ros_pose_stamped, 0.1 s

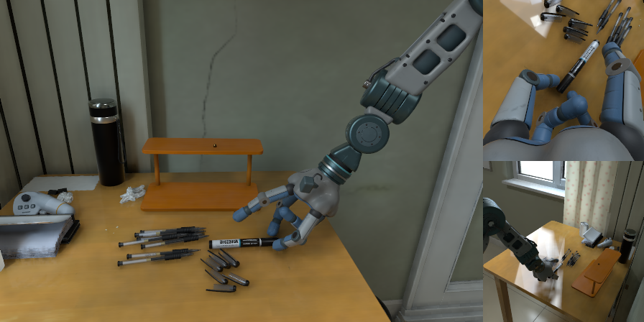R 605 193 22, 39 43 -82, 74 -68 0, 26, tips 0 -22 157, 93 0 158, 0 22 158, 24 0 99. Camera 316 686 422, 57 -72 -39, -78 -63 3
pose: {position: {x: 0.6046, y: 0.1926, z: 0.0216}, orientation: {x: -0.872, y: -0.384, z: -0.278, w: 0.122}}
gripper: {position: 0.0257}
thumb: {thumb_x: 0.0000, thumb_y: -0.0223, thumb_z: 0.1575}
index: {index_x: 0.0932, index_y: 0.0000, index_z: 0.1576}
middle: {middle_x: 0.0000, middle_y: 0.0224, middle_z: 0.1576}
ring: {ring_x: 0.0236, ring_y: 0.0000, ring_z: 0.0986}

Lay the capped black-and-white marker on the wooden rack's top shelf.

pose: {position: {x: 0.6058, y: 0.1935, z: 0.0340}, orientation: {x: -0.869, y: -0.393, z: -0.276, w: 0.120}}
gripper: {position: 0.0253}
thumb: {thumb_x: 0.0000, thumb_y: -0.0227, thumb_z: 0.1574}
index: {index_x: 0.0931, index_y: 0.0000, index_z: 0.1576}
middle: {middle_x: 0.0000, middle_y: 0.0229, middle_z: 0.1578}
ring: {ring_x: 0.0235, ring_y: 0.0000, ring_z: 0.0986}
